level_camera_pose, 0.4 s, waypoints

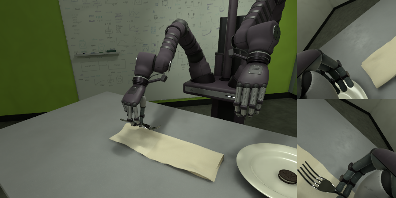R -56 348 654, 2 100 0, -51 1 -86, 2, tips 15 31 139, 23 48 141, 6 48 140, -10 36 57, -23 36 52. L 289 260 540, 0 100 0, 60 0 80, 28, tips 15 -21 139, 21 -63 141, 4 -63 140, -13 -64 136, -28 -67 121. Camera 432, -2 36 93, 100 5 0
R486587414502600500449501414002t500500500i500500500m500500500r500500500l500500500 L572565385500600500560500580028t500500500i500500500m500500500r500500500l500500500

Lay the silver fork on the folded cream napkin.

R500591400501600500444501417000t500509498i499495498m500496498
